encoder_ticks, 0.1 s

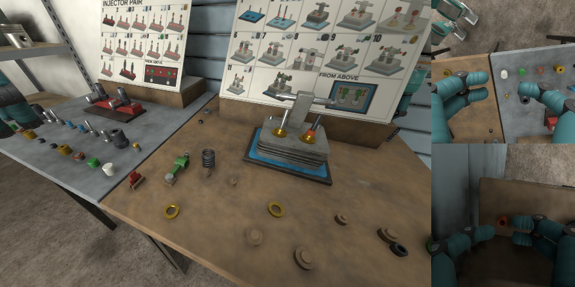R joints 55 81 -72 58 102 -62 -163, 439 -634 21, 7 -4 -100, -87 49 -8, 20, tips 0 -19 129, 12 18 130, -12 18 130. L joints 76 59 -61 113 87 -94 -70, 409 170 152, 0 0 -100, 76 65 0, 36, tips 0 27 129, 12 -25 131, -12 -26 131. Torso joints 485. Base. Head -17 40. Camera 189 -25 251, 73 -23 -64, -29 -96 0
2675,2972,1233,2710,3211,1337,193,20,0,-19,129,12,18,130,-12,18,130,2913,2715,1356,3339,3037,983,1253,36,0,27,129,12,-25,131,-12,-26,131,485,0,0,2048,1854,2502

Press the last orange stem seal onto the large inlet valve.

2666,2952,1236,2684,3206,1352,155,20,0,-19,129,12,18,130,-12,17,131,2913,2715,1356,3339,3037,983,1253,36,0,27,129,12,-25,131,-12,-26,131,485,0,0,2048,1855,2502
